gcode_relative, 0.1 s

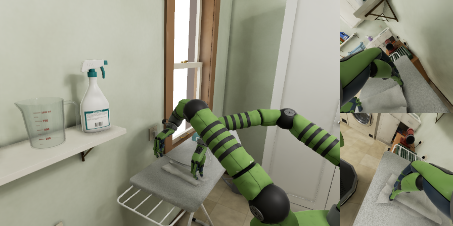R 448 323 906, 4 -7 -100, -57 82 -8, 10, tips 16 22 147, 15 62 144, 6 34 82. L 610 496 955, -15 14 -98, 62 -76 -21, 7, tips 17 -25 147, 15 -62 144, 6 -34 81. Camera -413 670 1487, 94 -21 -27, -21 -98 1

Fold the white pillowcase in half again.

T1 G91 G1 X-0.6 Y0.5 Z-0.4 A0.0 B0.0 C0.0 S10.4
T2 G91 G1 X0.0 Y0.0 Z0.0 A0.0 B0.0 C0.0 S6.9
